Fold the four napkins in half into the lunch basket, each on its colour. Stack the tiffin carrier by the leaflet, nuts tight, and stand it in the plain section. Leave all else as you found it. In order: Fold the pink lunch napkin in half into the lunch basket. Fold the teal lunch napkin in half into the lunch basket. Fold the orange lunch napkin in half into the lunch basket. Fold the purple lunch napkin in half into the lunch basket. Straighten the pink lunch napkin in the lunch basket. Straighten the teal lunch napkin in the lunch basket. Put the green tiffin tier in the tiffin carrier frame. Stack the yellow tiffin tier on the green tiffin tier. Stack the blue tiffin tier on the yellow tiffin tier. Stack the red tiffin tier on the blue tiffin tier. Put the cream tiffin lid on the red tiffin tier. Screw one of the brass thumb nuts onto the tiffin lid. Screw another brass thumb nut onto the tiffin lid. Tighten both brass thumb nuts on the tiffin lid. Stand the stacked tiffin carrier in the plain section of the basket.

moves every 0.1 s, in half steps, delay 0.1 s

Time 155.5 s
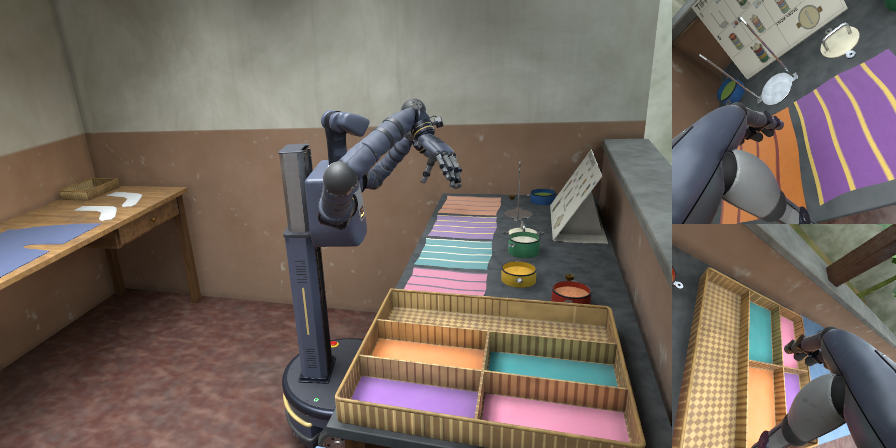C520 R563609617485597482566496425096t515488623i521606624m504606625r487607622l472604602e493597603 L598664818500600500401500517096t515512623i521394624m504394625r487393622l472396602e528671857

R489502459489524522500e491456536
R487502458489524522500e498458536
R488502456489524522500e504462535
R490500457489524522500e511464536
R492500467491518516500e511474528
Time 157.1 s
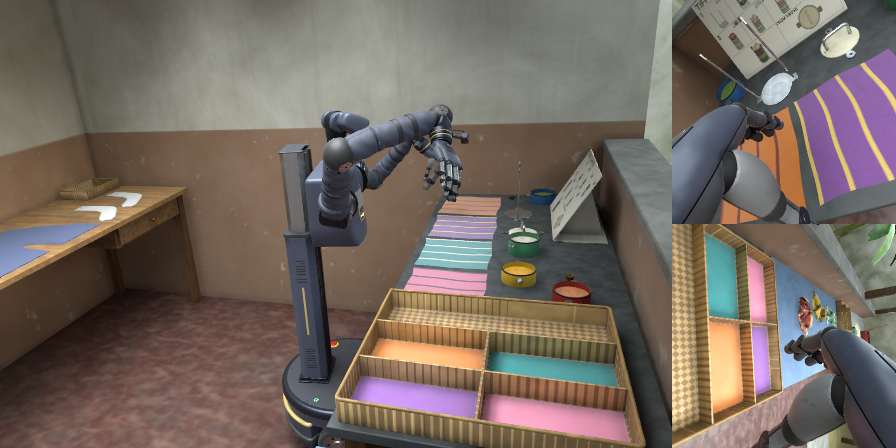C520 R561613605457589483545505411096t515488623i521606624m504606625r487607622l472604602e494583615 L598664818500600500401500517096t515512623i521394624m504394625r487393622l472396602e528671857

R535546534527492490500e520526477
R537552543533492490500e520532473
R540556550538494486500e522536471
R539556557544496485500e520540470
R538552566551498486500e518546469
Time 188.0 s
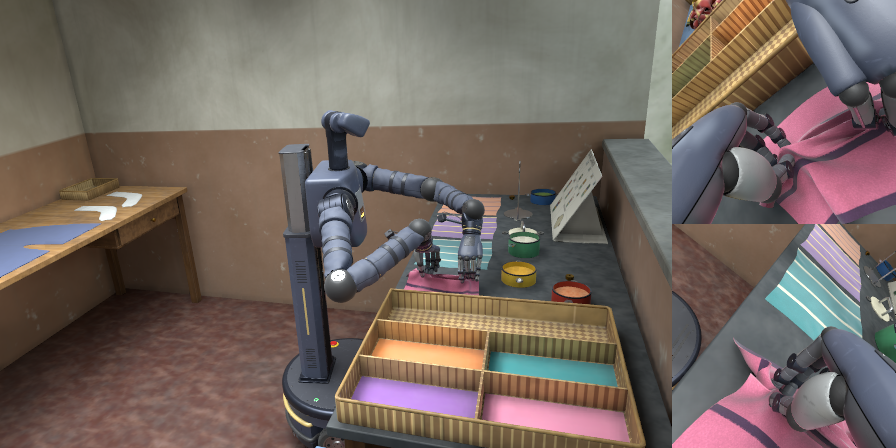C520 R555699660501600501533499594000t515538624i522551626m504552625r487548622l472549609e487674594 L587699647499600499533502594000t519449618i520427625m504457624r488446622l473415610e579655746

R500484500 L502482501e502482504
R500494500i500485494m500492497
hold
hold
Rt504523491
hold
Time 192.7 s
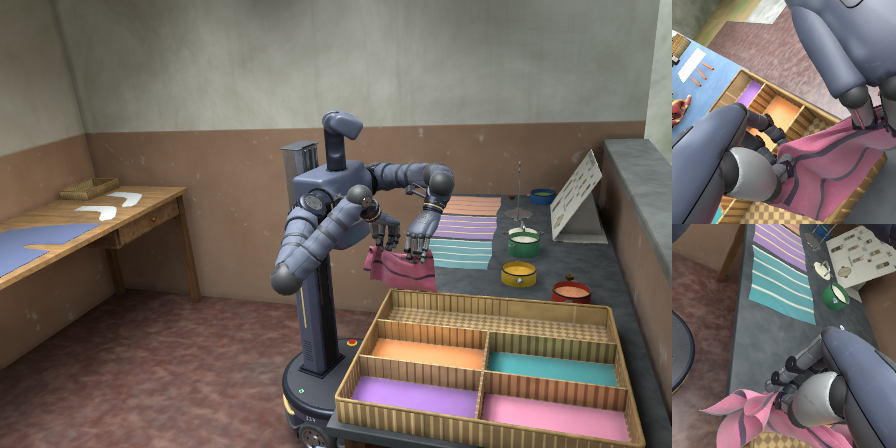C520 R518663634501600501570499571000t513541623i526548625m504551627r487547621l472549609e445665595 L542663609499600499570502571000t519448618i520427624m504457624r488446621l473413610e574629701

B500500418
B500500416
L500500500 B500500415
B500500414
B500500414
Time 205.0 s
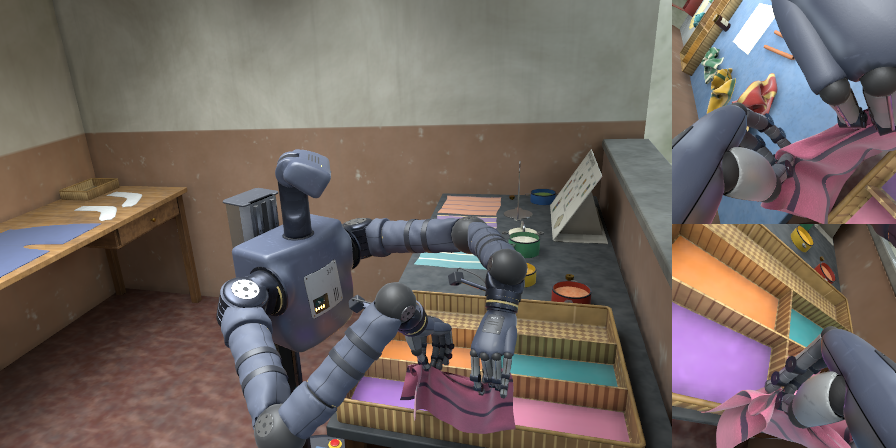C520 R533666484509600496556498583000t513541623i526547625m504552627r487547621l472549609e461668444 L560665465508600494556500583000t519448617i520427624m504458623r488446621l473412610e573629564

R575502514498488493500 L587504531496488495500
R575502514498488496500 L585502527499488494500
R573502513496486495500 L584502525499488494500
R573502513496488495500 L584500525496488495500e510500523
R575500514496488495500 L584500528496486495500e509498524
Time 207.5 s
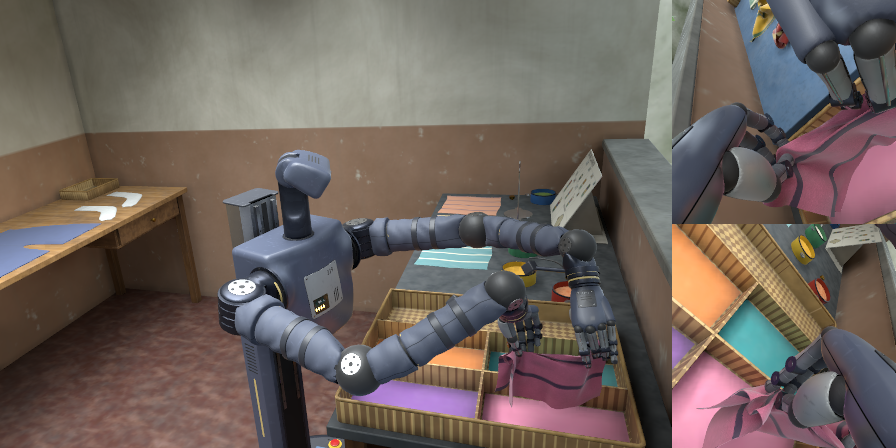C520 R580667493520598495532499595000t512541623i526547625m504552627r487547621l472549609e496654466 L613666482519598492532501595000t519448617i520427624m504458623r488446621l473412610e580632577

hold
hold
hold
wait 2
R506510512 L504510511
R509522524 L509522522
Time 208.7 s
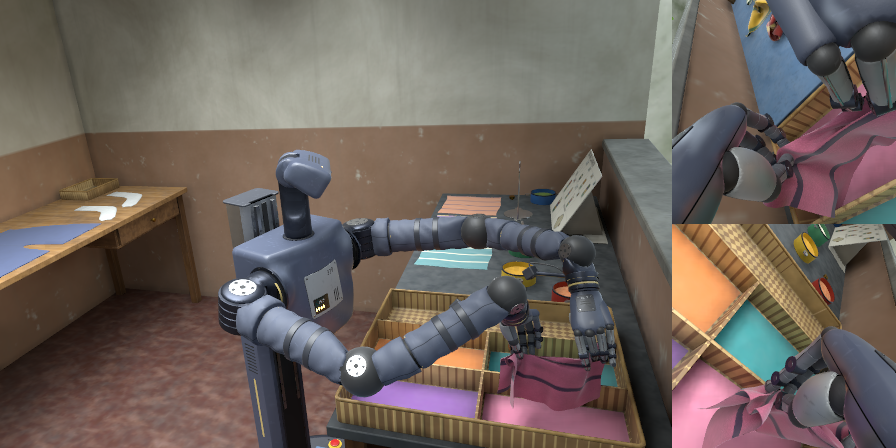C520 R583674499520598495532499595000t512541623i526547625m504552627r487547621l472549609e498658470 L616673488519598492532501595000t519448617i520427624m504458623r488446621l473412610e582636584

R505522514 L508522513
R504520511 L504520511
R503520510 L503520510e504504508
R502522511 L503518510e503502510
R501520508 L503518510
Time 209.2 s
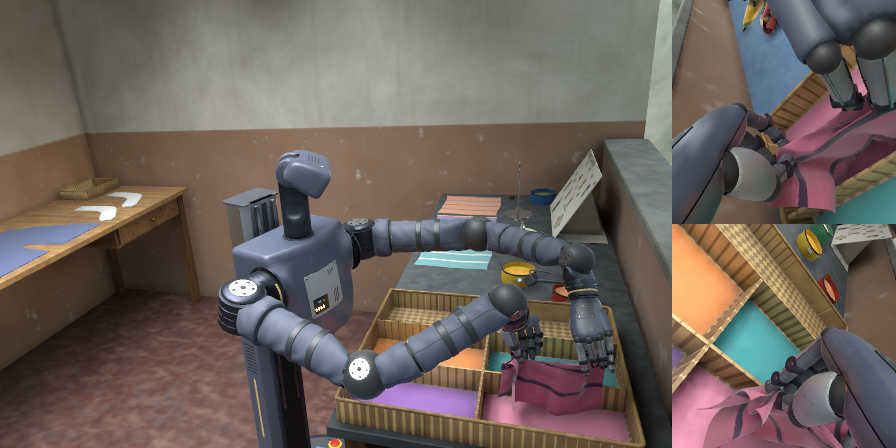C520 R585680503520598495532499595000t512541623i526547625m504552627r487547621l472549609e499661472 L618679492519598492532501595000t519448617i520427624m504458623r488446621l473412610e584639588

R500516497 L498516499
R496512485 L495514484
R492512477 L491512476
R490510477 L491514476
R491510478 L491512478
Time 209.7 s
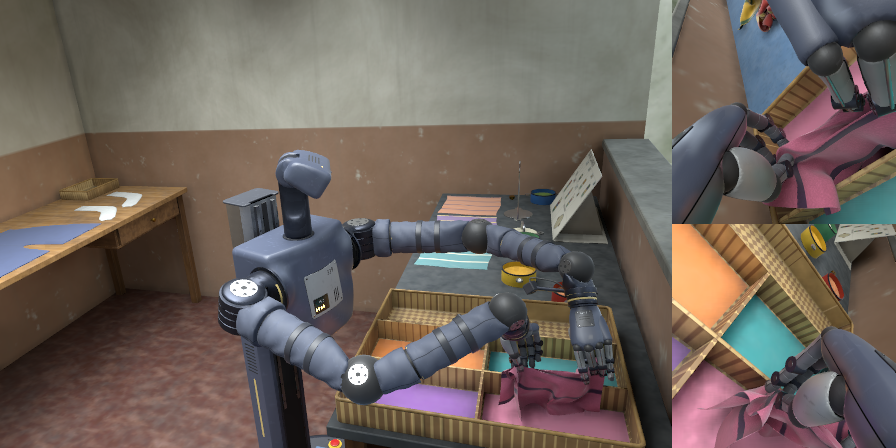C520 R584684502520598495532499595000t512541623i526547625m504552627r487547621l472549609e497664471 L617684490519598492532501595000t519448617i520427624m504458623r488446621l473412610e583641586

R491510478 L492512481
R491514478 L492514481
R493518480 L493516482
R493518480 L493516480
R494516481 L493516480
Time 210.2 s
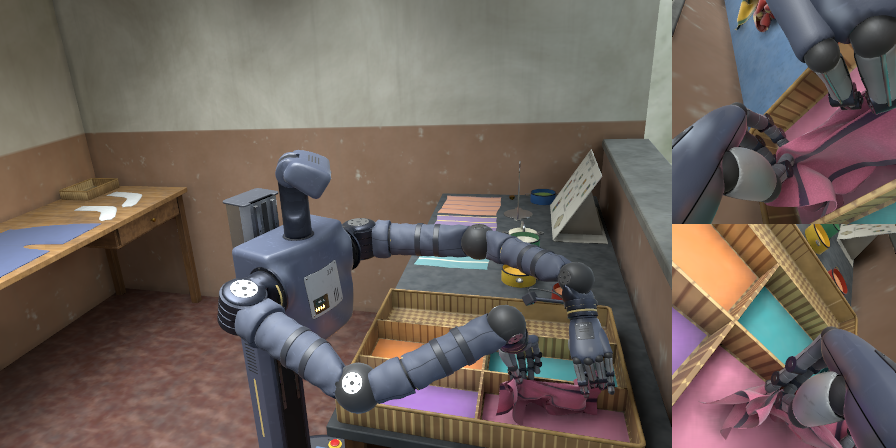C520 R582688496520598495532499595000t512541623i526547625m504552627r487547621l472549609e495666468 L615687485519598492532501595000t519448617i520427624m504458623r488446621l473412610e582643582

R494516481 L493518482
R494518481 L495518484
R493518482 L495518484
R493518482 L495518484
R494518485 L495518484
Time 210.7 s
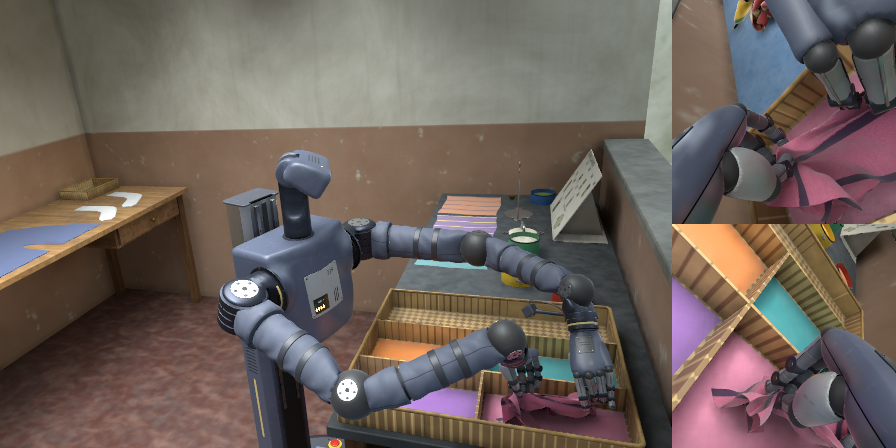C520 R581693491520598495532499595000t512541623i526547625m504552627r487547621l472549609e492669466 L613692480519598492532501595000t519448617i520427624m504458623r488446621l473412610e580645577

R494518488 L496518485
R494518491 L497518488
R496520489 L496520489
R496520489 L496520489
R494520488 L495520486
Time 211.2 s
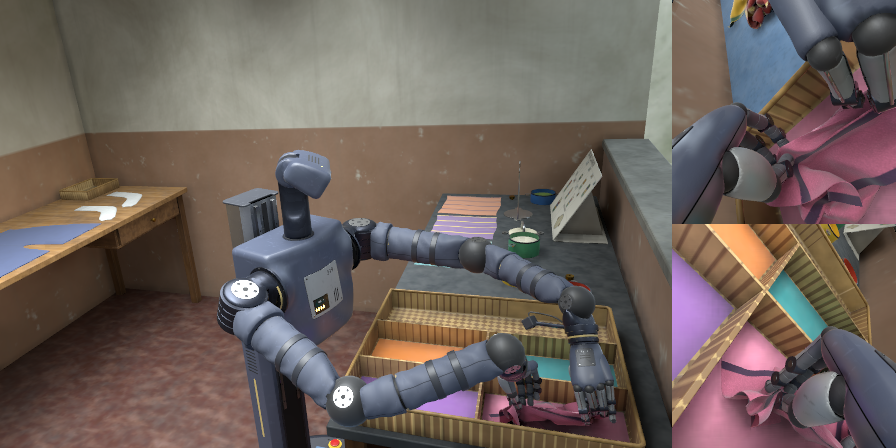C520 R579698487520598495532499595000t512541623i526547625m504552627r487547621l472549609e490671465 L612697476519598492532501595000t519448617i520427624m504458623r488446621l473412610e579648572

R494520488 L495518486
R496520489 L497518488e492502484
R497518490 L497518490
R498516493 L498518493
R498516496 L496518495
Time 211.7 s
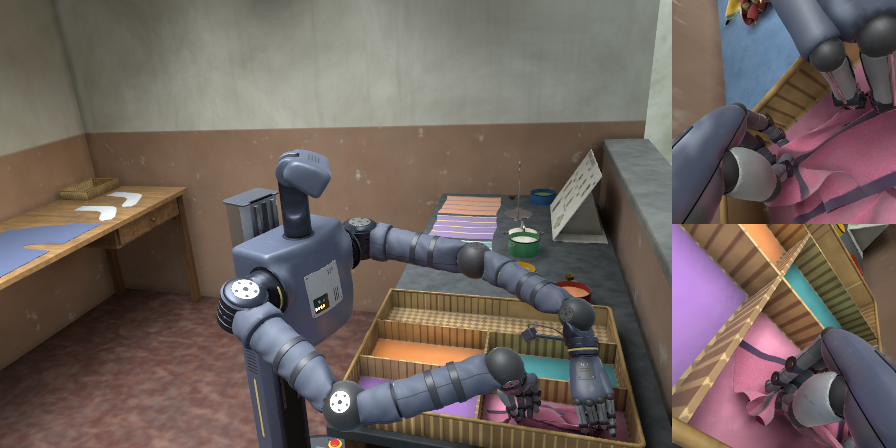C520 R578703484520598495532499595000t512541623i526547625m504552627r487547621l472549609e488674465 L611703473519598492532501595000t519448617i520427624m504458623r488446621l473412610e576650568

R498516496 L498516496
R498510496 L500508497
R498504499
hold
hold
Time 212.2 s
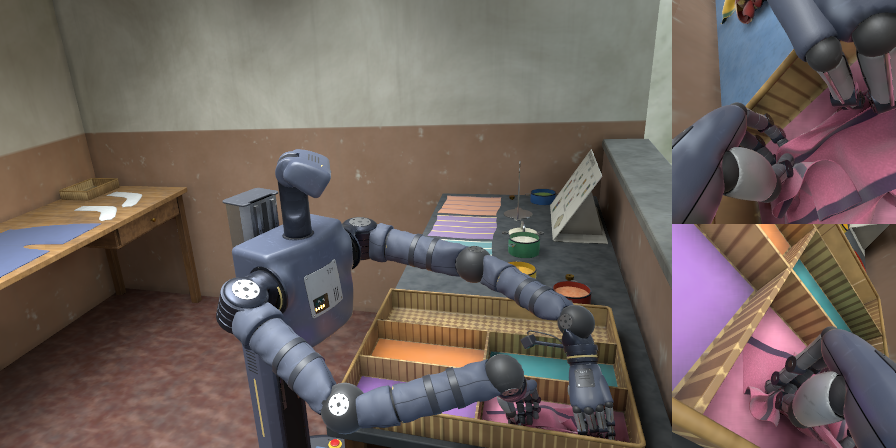C520 R578706483520598495532499595000t512541623i526547625m504552627r487547621l472549609e487675465 L611706472519598492532501595000t519448617i520427624m504458623r488446621l473412610e576652567

Rt505520492i494489495 Lt498499500
R498500499t504512495i495494497m501497497r500505501l499505501 Lt498506502i500501500m500495500r499496500l500502500
R498498499t503496500i497508501m500509499r499515501l498511501 L500496500t497518506i501503501m500484502r499492500l501509501
R500496500t504484501i499520501m501515499r499518501l499518500 L500494500t496527507i501504501m499472504r500486501l501515500
R500490500t504481502i499519501m500516499r501513500l501518500 L500490500t496526506m500478502r500491500l501510498
R500486500t502484502i498517499r501509499l502512499 L499486502t498515502m500487500r500494500l500505497
R498484499t500494501i499506499m500504500r501506499 L500484500t500505500r500496500l498498499
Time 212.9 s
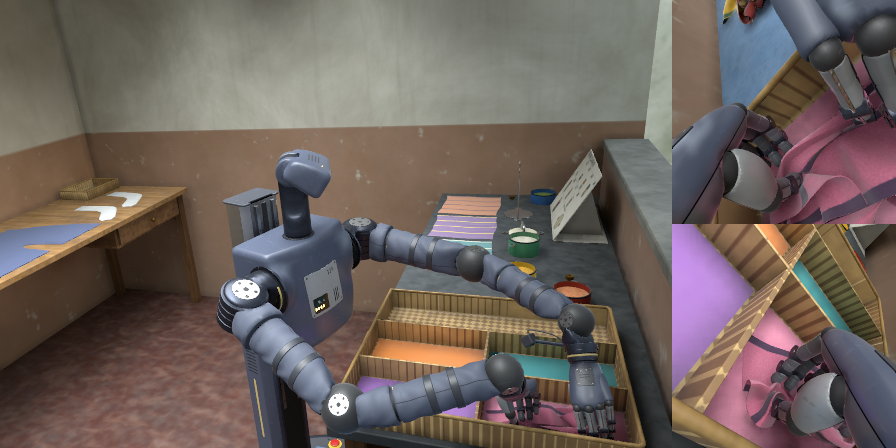C520 R578705483520598495532499595020t515530624i522564626m504565626r486564622l471566610e487675465 L611705472519598492532501595024t515471624i521430625m504434626r488434622l474428611e576651567

R498486499t500499500i499501499 L498486499m500499500r500497500l499500500
R500486500i500499500r500502500 L498486499
R500486500 L498486499
R500484500e500486493 L498486499
R500482500 L498484499
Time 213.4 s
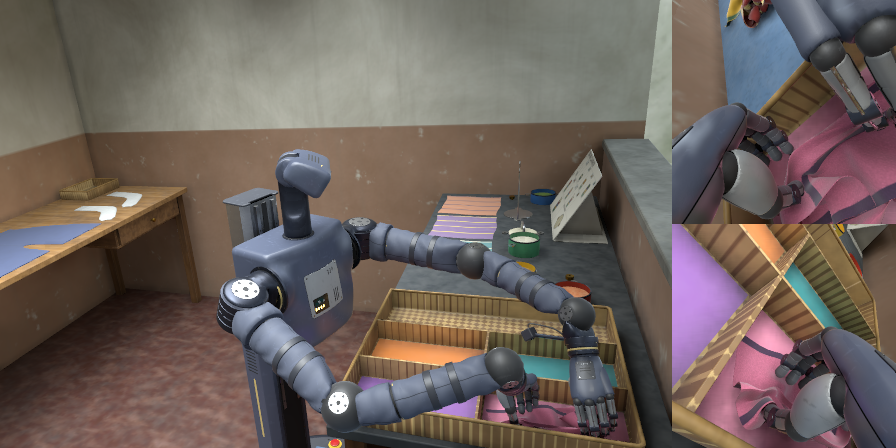C520 R577702483520598495532499595031t515524624i521570625m504570625r487570621l473571609e488673464 L611701472519598492532501595030t515476624i521431625m504430626r488430622l473428609e576649568

R502468501 L500468503
R502452507 L502454507
R501444508 L501446508
R502444507 L501444508
R501444506 L502444507
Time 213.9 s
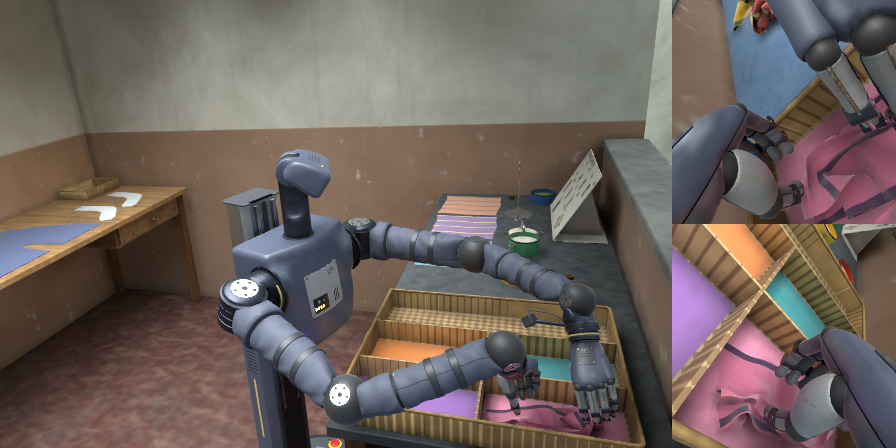C520 R578692484520598495532499595030t515524624i521570625m504570625r487570621l473571609e489668463 L611691473520598492532501595030t515476624i521431625m504430626r488430622l473428609e577645569

R500446507 L504446505e500466500
R501446508 L502446507
R504448505 L502448507
R502466504 L501466506
hold
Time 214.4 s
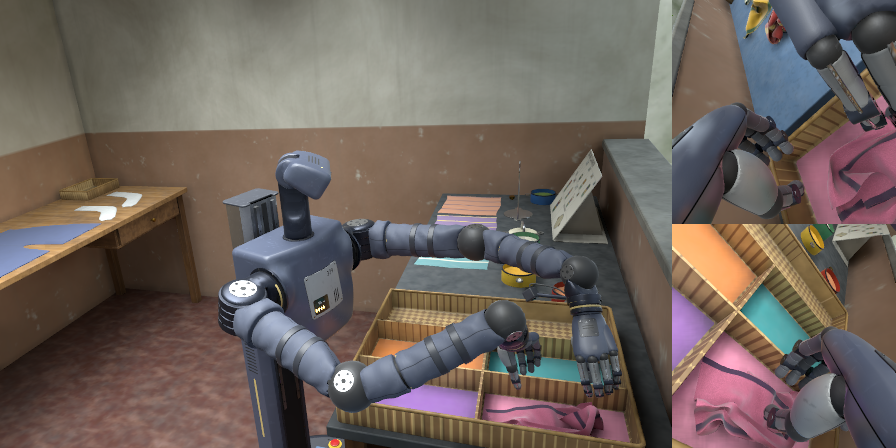C520 R578677485520598495532499595030t515524624i521570625m504570625r487570621l473572609e493660463 L612677475520598492532501595030t515476624i521431625m504430626r488430622l473428609e577637570

hold
hold
hold
L498500499
R498500499 L497500498
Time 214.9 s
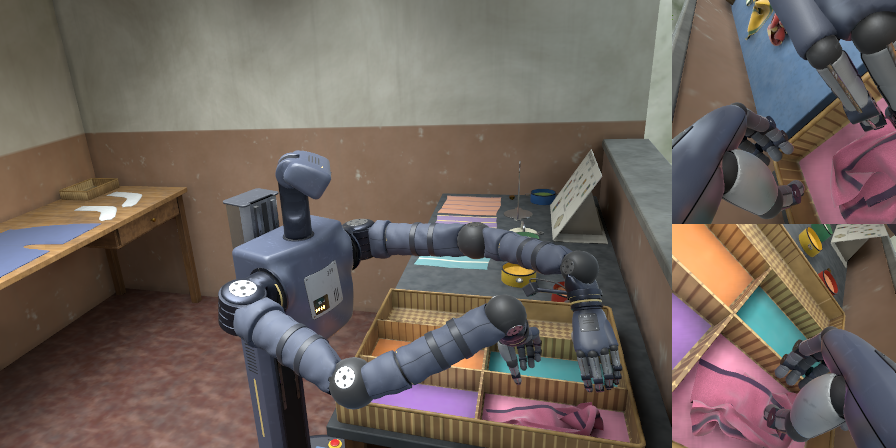C520 R578676486520598495532499595030t515524624i521570625m504570625r487570621l473572609e493659464 L612675475519598492532501595030t515476624i521431625m504430626r488430622l473428609e577636570

hold
hold
hold
R476496522500496503500t500496500i500504500m500504500r500504500l500505500 L488496526500498503500t500504500i500495500m500496500r500495500l500495500
R453496545502494507500t500487500i500512500m500513500r500513500l500513500 L473492550502496507500t500513500i500487500m500488500r500487500l500488500
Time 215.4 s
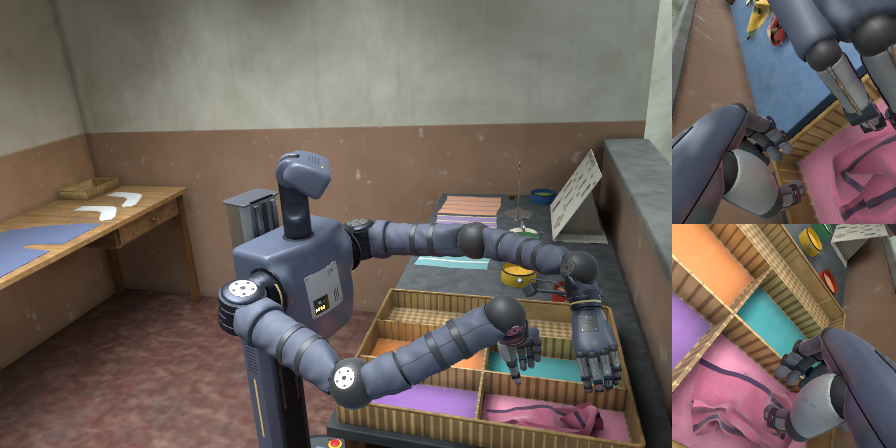C520 R578676486520598495531499595031t515524624i521570625m504570625r487570621l473572609e493660463 L611675475519598492531501595030t515476624i521431625m504430626r487430622l473428609e577636570

R442494557501494508500t500481500i500519500m500518500r500515501l500516500e478520486 L467490560501494508500t500519500i500481500m500482500r500482500l500484500
R439492557501494508500m500515500r500515500e479514484 L465492559501492508500m500485500r500485500
R437494553501492508500e476504479 L465494559501492508500t500509500
R439498554503492510500l501502500e477502480 L467494560503494510500l500497499
R441494555504494508500l500502500e484504488 L470492560503494510500l500497499
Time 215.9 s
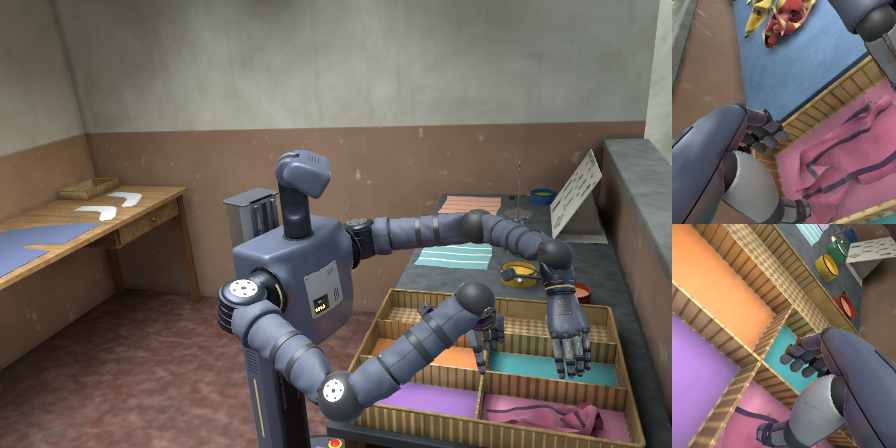C520 R562674500513599497525500597069t515505624i521589625m504589626r487589622l473589609e487664459 L602674491513599494525502597069t515495624i521411625m504411626r487411622l473411609e584635590

R439496557504494508500l500503499 L470496560503494510500
R441494555503492510500 L469498557501494508500
R442494554503494510500 L469498557501494508500e500494560
R443492555501494508500 L468494559503494510500
R442492554501494508500 L467492560504494508500
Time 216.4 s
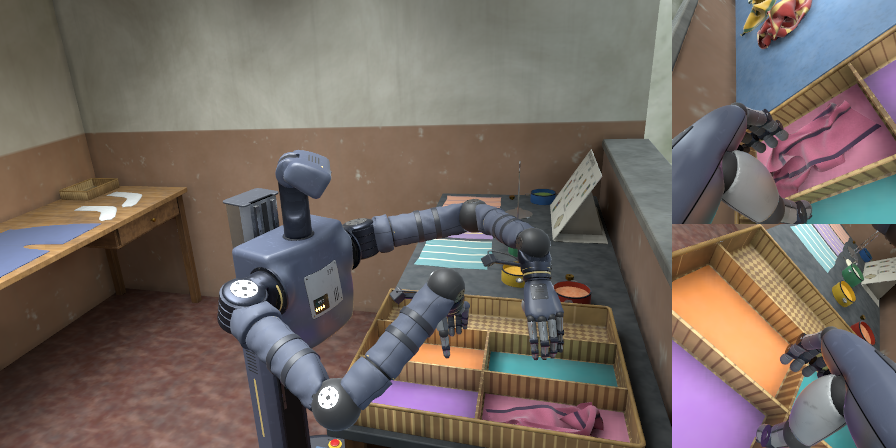C520 R545673516506600500520499598070t515504624i521589625m504589626r487589622l473590609e484666458 L594673507506600496519502598070t515496624i521411625m504411626r487410622l472408608e585633608

R443494555504492508500 L468492559504494508500
R447498550504494508500 L472496554501494508500
R467500530501496506500 L483498532501496506500
R489500512500498503500
R500500500 L498500499
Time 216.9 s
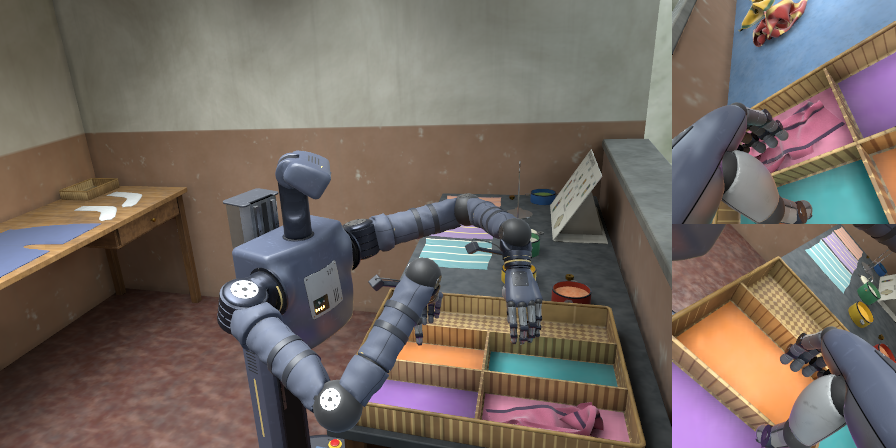C520 R533672527500600501515499599070t515504624i521589625m504589626r487589622l473590609e485668459 L587671519500600498514502599070t515496624i521411625m504411626r487410622l472408608e584633622

hold
hold
hold
B500500498
B500500492
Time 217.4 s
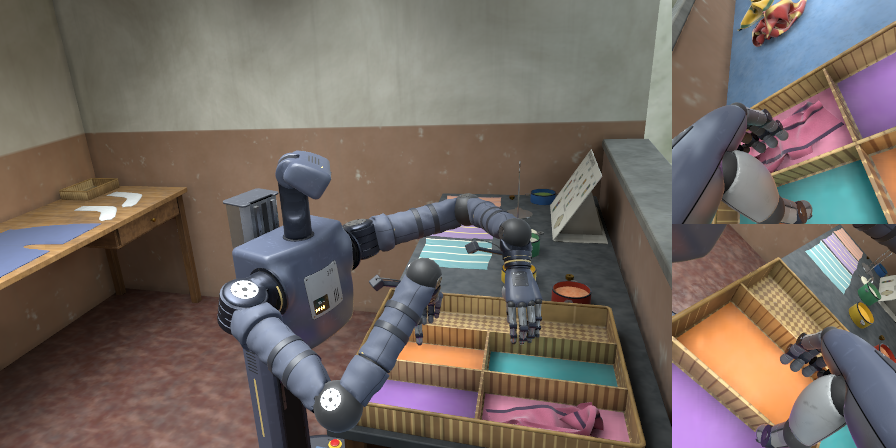C520 R533672527500600501515499599070t515504624i521589625m504589626r487589622l473590609e485668459 L587671519500600498515502599070t515496624i521411625m504411626r487410622l472408608e584633621

B500500483
B500500473
L498500496 B500500464
B500500455
R498500499 B500500448
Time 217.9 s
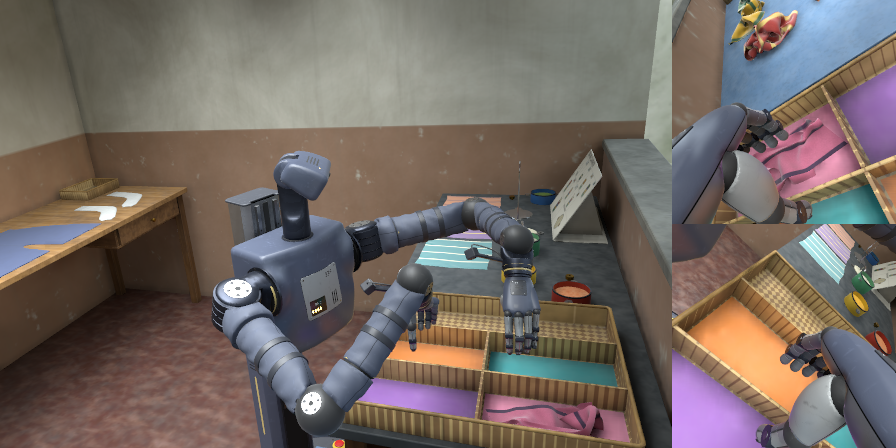C520 R529672520500600501524499597070t515504624i521589625m504589626r487589622l473590609e476668457 L581671507500600498524502597070t515496624i521411625m504411626r487410622l472408608e587633612

B500500442
R498500499 B500500436
L498498499 B500500430
R498500499 B500500425
B500500421
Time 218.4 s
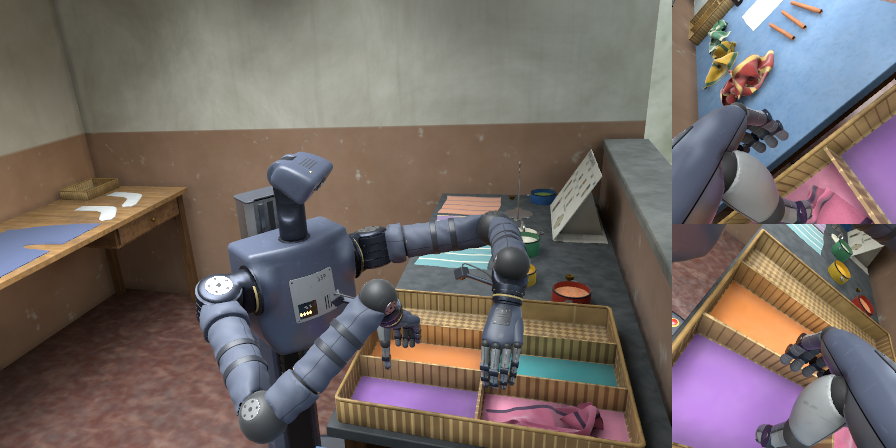C520 R514672504500600501546499589070t515504624i521589625m504589626r487589622l473590609e450669455 L562671479499600499546502589070t515496624i521411625m504411626r487410622l472408608e592633581

B500500419
B500500418
B500500418
B500500418
B500500420
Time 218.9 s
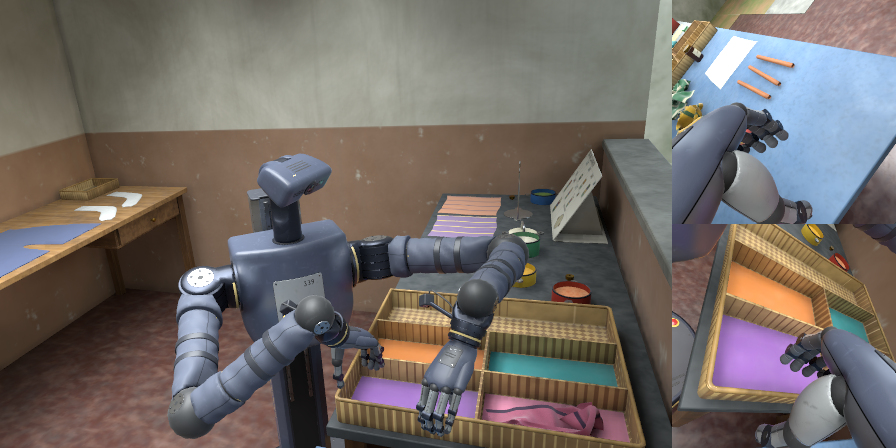C520 R491672489501600501570499571070t515504624i521589625m504589626r487589622l473590609e415669462 L529671451499600499570502571070t515496624i521411625m504411626r487410622l472408608e588633539

B500500422
B500500426
B500500431
B500500437
B500500444
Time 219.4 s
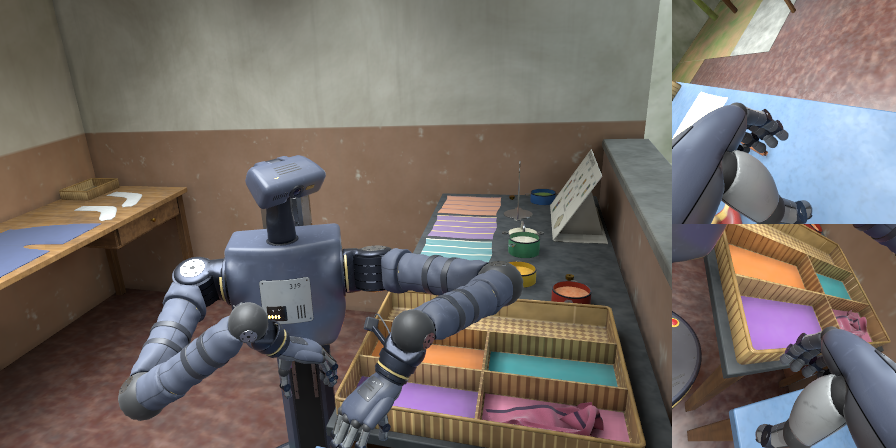C520 R466672482501600501587499549070t515504624i521589625m504589626r487589622l473590609e385669477 L492671435499600499587501549070t515496624i521411625m504411626r487410622l472408608e573633503

L502500501 B500500451
B500500459
B500500467
L502500501 B500500476
B500500485
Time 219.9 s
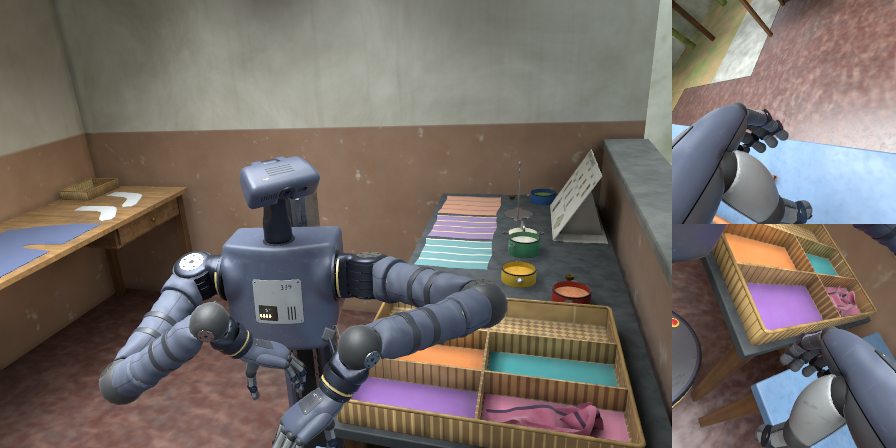C520 R451672482501600501594499534070t515504624i521589625m504589626r487589622l473590609e369669491 L470671431499600499594501534070t515496624i521411625m504411626r487410622l472408608e559633483

R503498500 L504500501 B500500493
B497500499
R502500501 B493500501
B488500501
B482500500
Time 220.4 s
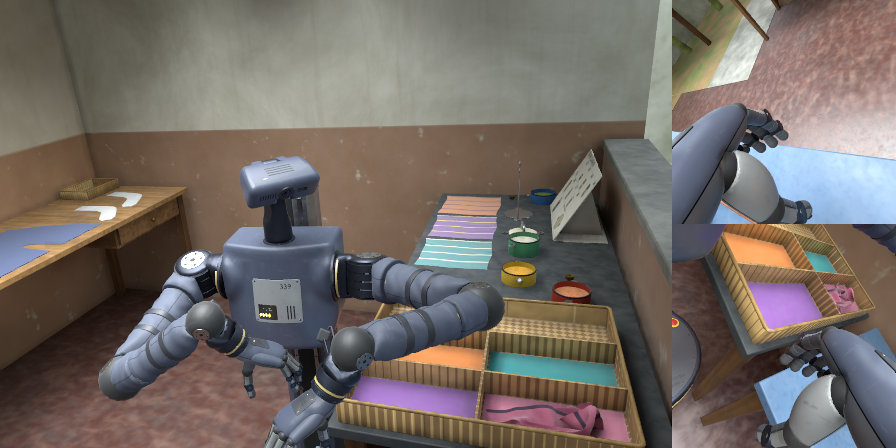C520 R450672483501600501595499533070t515504624i521589625m504589626r487589622l473590609e367668495 L468672432498600500594502533070t515496624i521411625m504411626r487410622l472408608e557633482

B477500500
B472500500
B467500500
B462500500
B458500500
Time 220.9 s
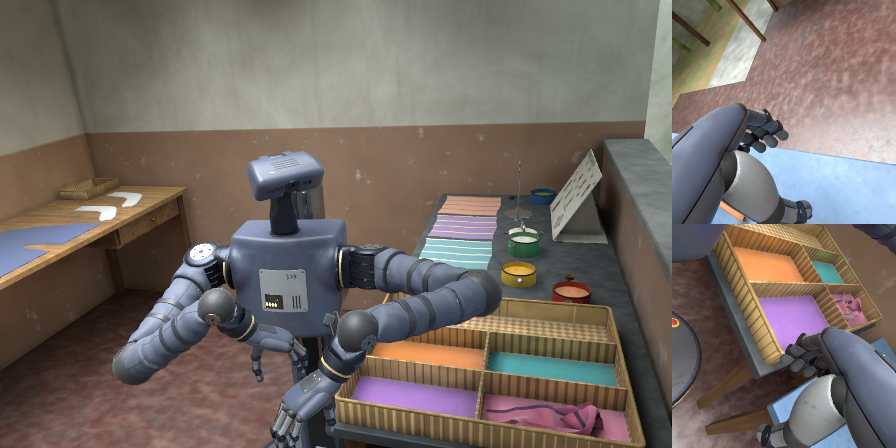C520 R453672498501600501595499533070t515504624i521589625m504589626r487589622l473590609e370669508 L471672447498600500594502533070t515496624i521411625m504411626r487410622l472408608e560633495

B454500500
B449500500
B445500500
B442500500
B439500500
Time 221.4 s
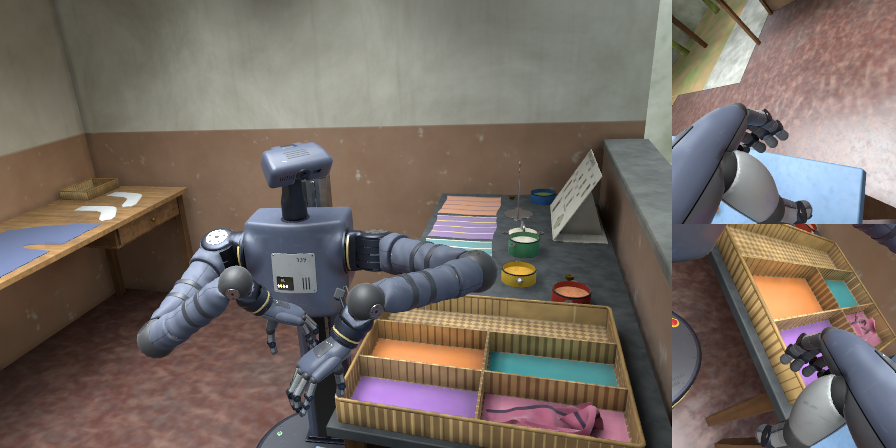C520 R458672524501600501595499533070t515504624i521589625m504589626r487589622l473590609e375669533 L476671473498600500594502533070t515496624i521411625m504411626r487410622l472408608e565633520

B436500500
B433500500
B431500500
B429500500
B427500500
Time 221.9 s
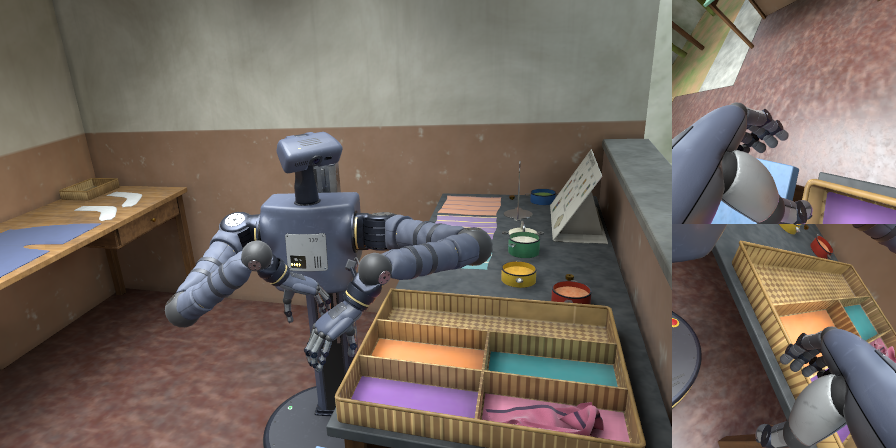C520 R465672559501600500595499533070t515504624i521589625m504589626r487589622l473590609e382669567 L483671508498600499594502533070t515496624i521411625m504411626r487410622l472408608e572633555

B426500500
B425500500
B425500500
B425500500
B425500500
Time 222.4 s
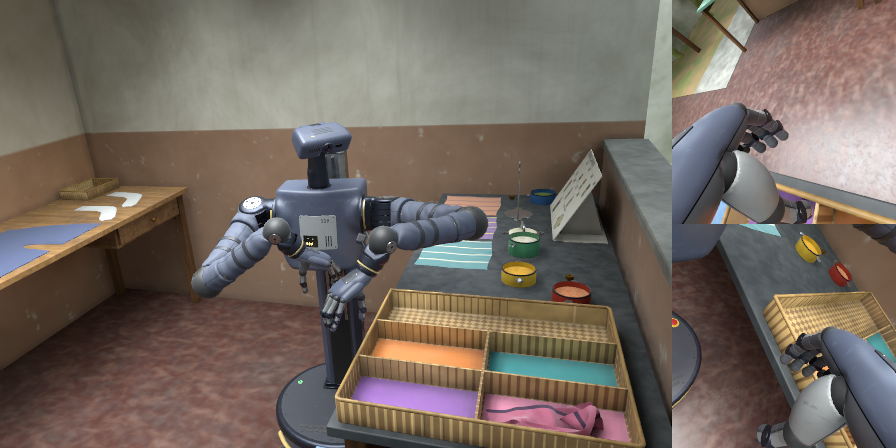C520 R473672599501600500595499533070t515504624i521589625m504589626r487589622l473590609e389669606 L491671548498600499594502533070t515496624i521411625m504411626r487410622l472408608e579633594

B425500500
B426500500
B428500500
B430500500
B431500500
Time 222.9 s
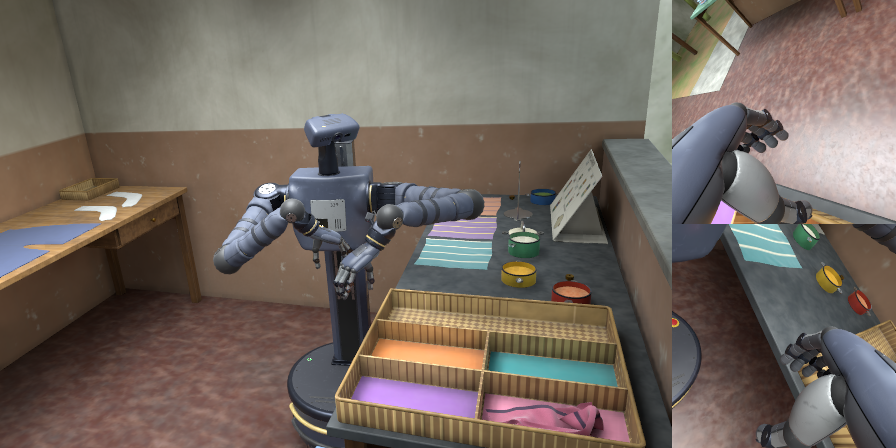C520 R481672638501600500595499533070t515504624i521589625m504589626r487589622l473590609e397669646 L498671587498600499594502533070t515496624i521411625m504411626r487410622l472408608e587633633

B434500500
B437500500
B440500500
B443500500
B446500500
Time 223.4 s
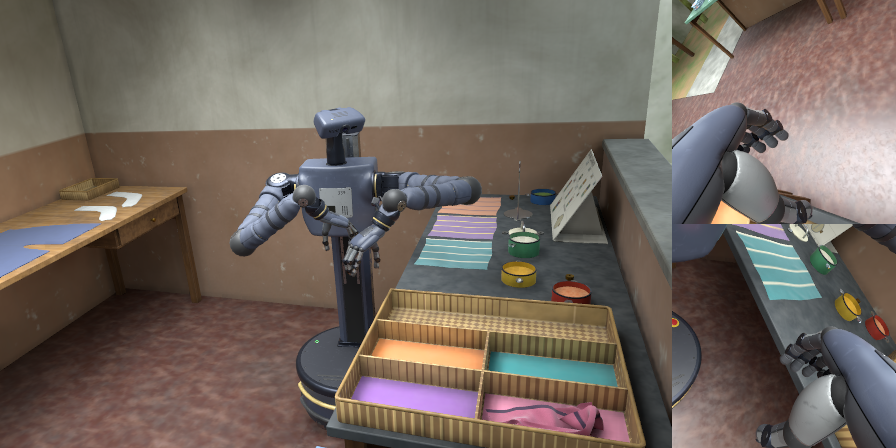C520 R487672672501600500595499533070t515504624i521589625m504589626r487589622l473590609e404669680 L505671621498600499594502533070t515496624i521411625m504411626r487410622l472408608e594633667

B450500500
B455500500
B459500500
B464500500
B469500500
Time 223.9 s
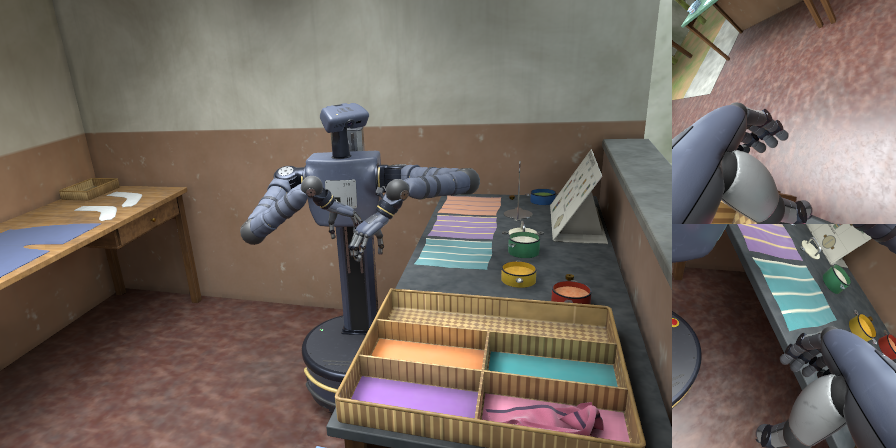C520 R492672696501600500595499533070t515504624i521589625m504589626r487589622l473590609e409668706 L510671645498600499594502533070t515496624i521411625m504411626r487410622l472408608e599633693

B473500500
B478500500
B484500500
B489500500
B494500500
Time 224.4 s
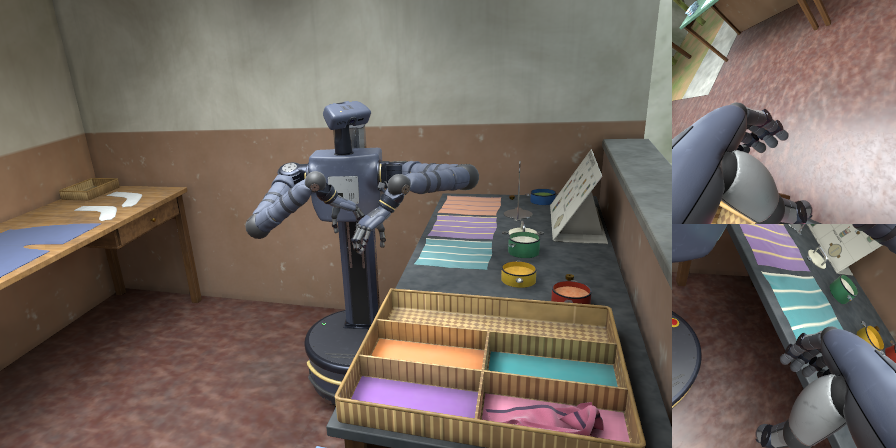C520 R494672708501600500595499533070t515504624i521589625m504589626r487589622l473590609e412668719 L512671657498600499594502533070t515496624i521411625m504411626r487410622l472408608e601633706

B498500503
B500500509
B500500520
B500500531
B500500541
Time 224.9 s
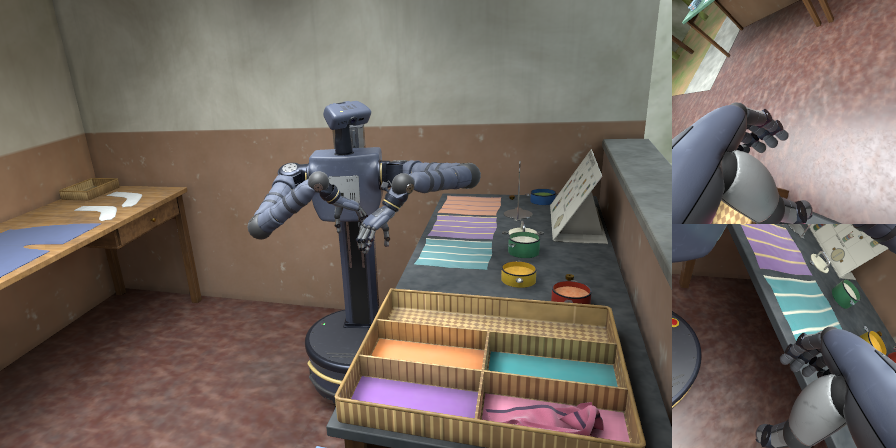C520 R498672709501600501593499536070t515504624i521589625m504589626r487589622l473590609e414669718 L518671659499600499593501536070t515496624i521411625m504411626r487410622l472408608e604633711

R504500501 L504500501 B500500549
B500500557
B500500564
B500500570
B500499574
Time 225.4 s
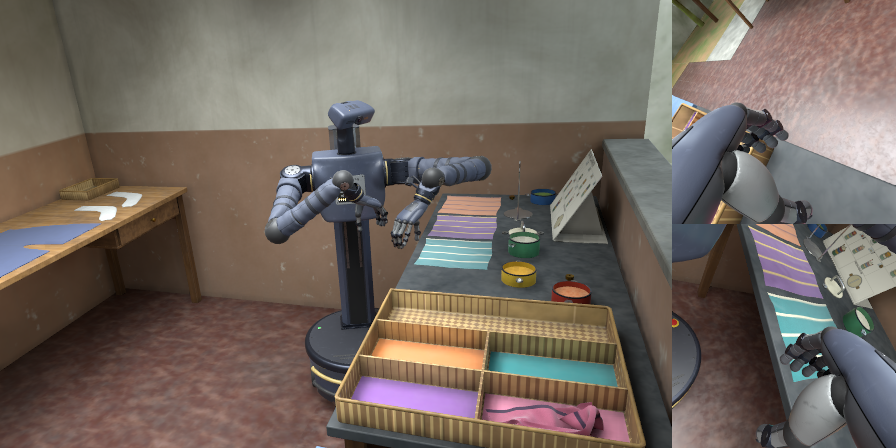C520 R517672710501600501584499555070t515504624i521589625m504589626r487589622l473590609e432669703 L547671665499600499584502555070t515496624i521411625m504411626r487410622l472408608e619633733

L502498501 B500499578
B500499580
B500499581
B500499580
B500499578
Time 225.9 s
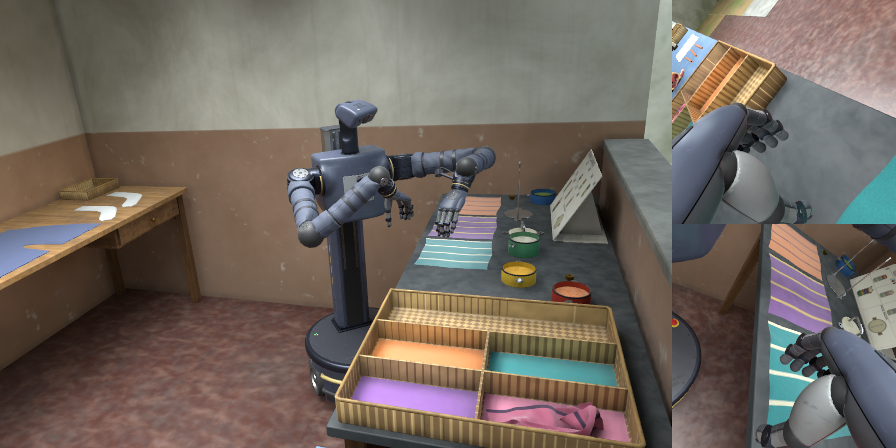C520 R543672720501600501564499577070t515504624i521589625m504589626r487589622l473590609e462668688 L584671685499600499564502577070t515496624i521411625m504411626r487410622l472408608e634633770

B500499575
B501499570
B501499564
L498500499 B500499557
B500499549
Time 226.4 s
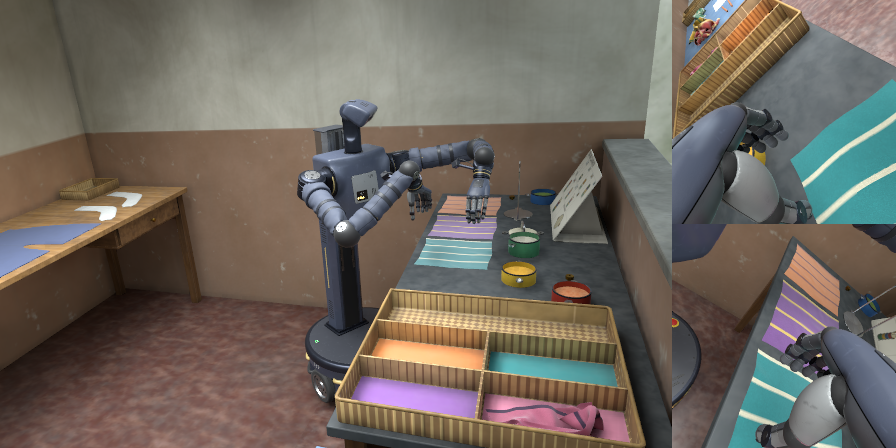C520 R562672734500600501542499591070t515504624i521589625m504589626r487589622l473590609e494668682 L611671712499600498542502591070t515496624i521411625m504411626r487410622l472408608e637633808

B500499540
L497500498 B500499530
B500499520
B501499509
R497500498 L497500498
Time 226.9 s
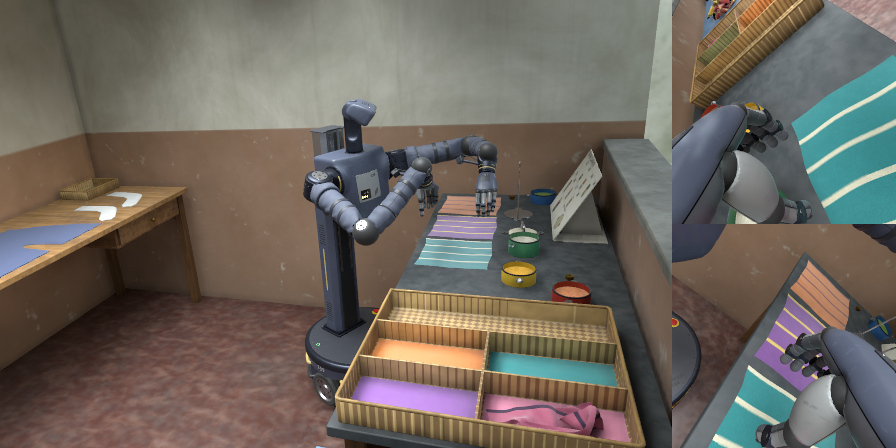C520 R570672742500600501531499595070t515504624i521589625m504589626r487589622l473590609e510668683 L621671726499600498531502595070t515496624i521411625m504411626r487410622l472408608e635633827

hold
hold
hold
R503526490 L500526490 B500500500
R504552478 L500554477
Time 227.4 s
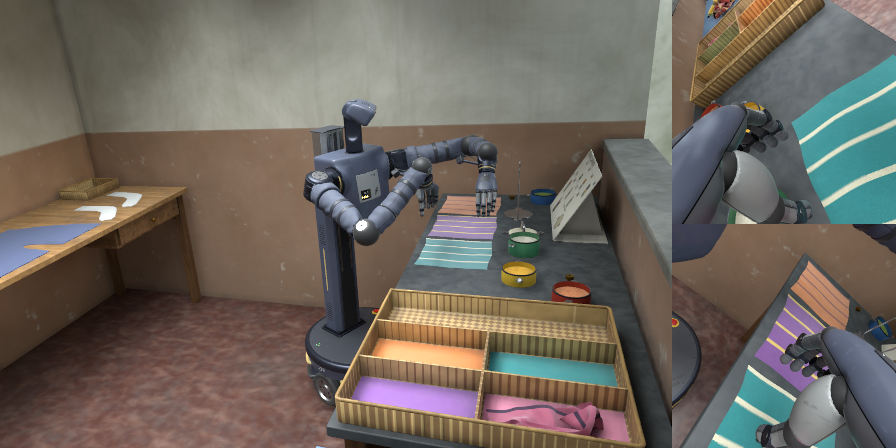C520 R570673742501600501531499595070t515504624i521589625m504589626r487589622l473590609e511669683 L621672725500600498531502595070t515496624i521411625m504411626r487410622l472408608e635633827

R503564472 L500566470
R502564474 L501564468
R502564477 L499564472
R502564477 L500564473e499520474
R502564477 L500564470
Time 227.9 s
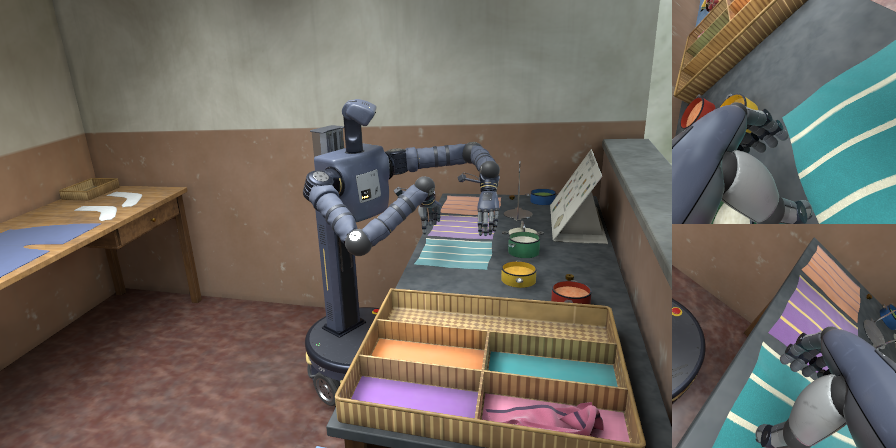C520 R571690735500600501531499595070t515504624i521589625m504589626r487589622l473590609e503677682 L621689717499600499531501595070t515496624i521411625m504411626r487410622l472408608e635640820

R502562477 L499560472
R501550486 L498548483
R499538494 L499538494
R499532502 L502532501
R499530502 L502530501500498500500
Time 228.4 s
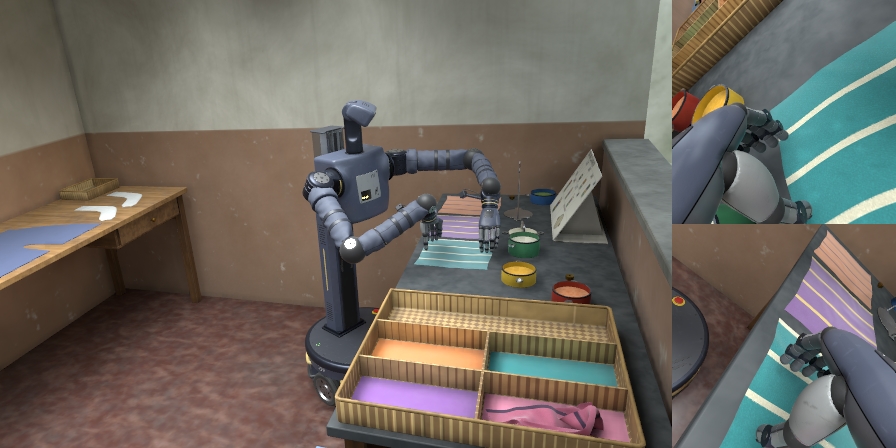C520 R571704731500600501531499595070t515504624i521589625m504589626r487589622l473590609e498684683 L621703713499600499531501595070t515496624i521411625m504411626r487410622l472408608e635646814

R499524502 L500522500
R500516500500498500500 L500514500
R500512500 L500510503
R499510502 L500510503
L500508500
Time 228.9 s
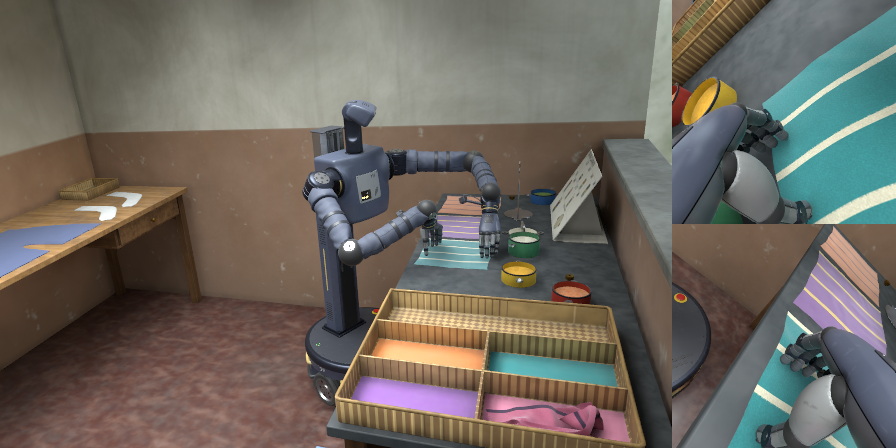C520 R571709731500600501530499595070t515504624i521589625m504589625r487589622l473590609e497687684 L621708713499600499530501595070t515496624i521411625m504411626r487410622l472408608e635648814

Rm500501500
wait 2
Rt500506500i500495500m500495500r500495500l499496500 Lt500494500i500505500m500505500r500505500l500505501
Rl499496500
Ri500495500r500495500l499498500 Li500505500m500505500l500505500
Rt500506500i500495500m500495500r500495500 Lt500495500i500505500m500505500r500505500l500504500
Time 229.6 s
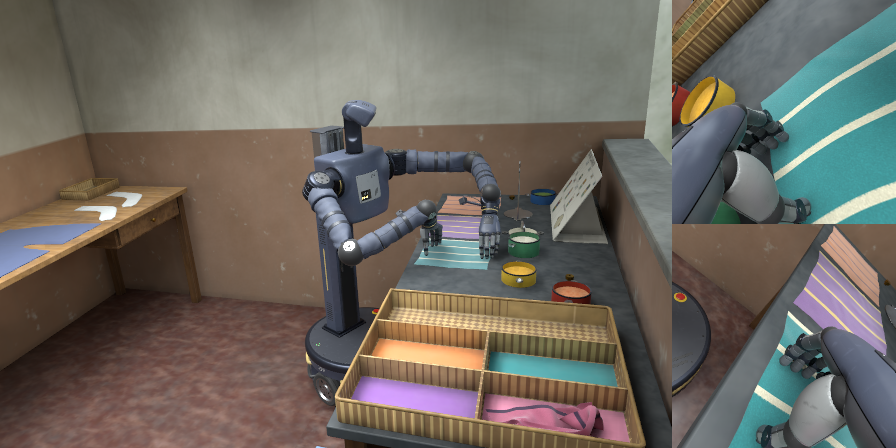C520 R571709731500600501530499595067t515504624i521586625m504588625r487586622l473584611e496687684 L621708713499600499530502595062t515492624i521415625m504415626r487414622l473413609e635649814

Ri500495500m500495500r500495500 Lt500495500i500505500m500505500r500505500l500504500
Rt500506500i500495500r500495500l499505498 Li500505500m500505500r500505500l500505500
Rt500506500i500495500m500495500r500495500l499508498 Lt500496500i500505500m500506499r500505500l500504500
Rt500507500i500495500m500495500r500495500 Lt500496500i500505500m500506499r500505500l500504500
Ri500495500m500495500r500495500 Lt500496500i500505500m500506500r500505500l500505500
